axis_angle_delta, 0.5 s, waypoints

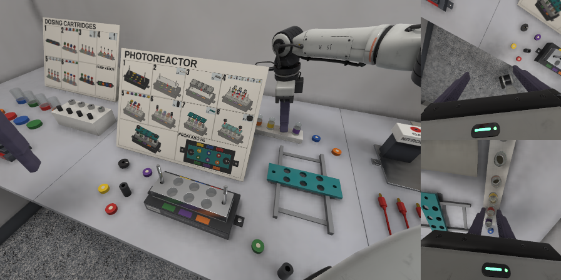R 509 -478 46, -14 -15 -98, 71 -71 1, 33. L 495 225 186, 0 0 -100, -15 -99 0, 128. Base. Head -25 43. Camera 146 -35 450, 67 -31 -68, -42 -91 0

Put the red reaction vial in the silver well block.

right position: 0.0 0.0 0.1; rotation: 0.44 -0.88 0.16 0.1; gripper: 0.0
left position: 0.0 0.0 0.0; rotation: -0.72 -0.40 0.57 0.1
base: 0.0 0.0 0.0
